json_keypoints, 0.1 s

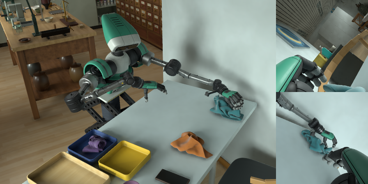R 479 -132 204, 18 25 -95, 54 78 31, 96, tips 15 -12 123, 21 106 124, 4 106 125, -13 107 122, -28 105 102. L 863 198 65, 68 -22 -70, -52 53 -68, 31, tips 15 -24 125, 21 -70 125, 4 -70 125, -13 -71 122, -27 -73 109. Base. Camera 1370 -1425 1075, -55 69 -47, 80 59 -6
{"right": {"points": [457.6, -161.8, 318.5, 447.4, -176.9, 186.5, 510.6, -86.5, 222.2], "thumb": [15.1, -12.1, 122.7], "index": [21.3, 105.8, 124.2], "middle": [4.1, 106.3, 125.3], "ring": [-12.6, 107.2, 122.0], "little": [-28.0, 104.5, 102.1]}, "left": {"points": [781.1, 224.2, 148.4, 849.8, 211.1, 47.6, 876.4, 184.1, 82.4], "thumb": [15.0, -23.7, 124.6], "index": [21.0, -70.1, 125.3], "middle": [4.1, -70.3, 125.4], "ring": [-12.9, -70.9, 121.8], "little": [-27.3, -72.8, 109.0]}, "base": [0.0, 0.0, 0.000]}

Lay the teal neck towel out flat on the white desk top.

{"right": {"points": [457.6, -161.7, 318.5, 447.4, -176.9, 186.5, 510.6, -86.4, 222.2], "index": [21.2, 105.9, 124.4], "middle": [4.1, 106.4, 125.2], "little": [-28.0, 104.6, 101.8]}, "left": {"points": [782.1, 224.9, 148.2, 849.9, 211.3, 46.8, 877.7, 185.7, 82.0], "thumb": [15.2, -23.6, 124.6], "index": [21.0, -70.2, 125.3], "ring": [-12.9, -71.0, 121.7], "little": [-27.0, -73.1, 108.9]}, "base": [-0.1, 0.0, 0.000]}
